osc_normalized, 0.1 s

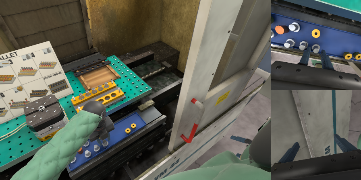R 240 -275 725, 81 8 -58, -57 -10 -81, 110. L 541 342 894, 0 0 -100, 8 -100 0, 32. Base. Camera 135 370 1568, 64 -32 -70, -49 -87 -4

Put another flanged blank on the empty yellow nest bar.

[0.000, 0.000, 0.000, 0.000, 0.000, 0.000, -1.00, -0.001, 0.001, -0.015, 0.000, 0.000, 0.000, 0.41, 0.000, 0.000, 0.000]
